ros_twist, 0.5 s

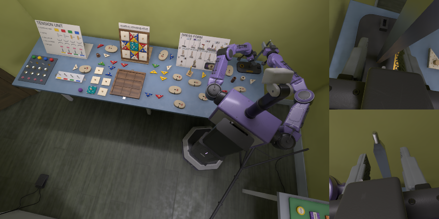R 724 174 308, 79 55 -26, 57 -82 0, 50. L 720 168 106, 40 -58 -71, -82 -58 0, 50. Base. Camera -511 158 1331, 27 24 -93, 66 -75 -1

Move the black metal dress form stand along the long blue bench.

right_twist: {linear: {x: 0.002, y: 0.000, z: 0.000}, angular: {x: 0.00, y: 0.00, z: 0.00}}
right_gripper: {position: 0.010}
left_twist: {linear: {x: 0.000, y: 0.000, z: 0.000}, angular: {x: 0.00, y: 0.00, z: 0.00}}
left_gripper: {position: 0.010}
cmd_vel: {linear: {x: 0.000, y: 0.000}, angular: {z: 0.000}}
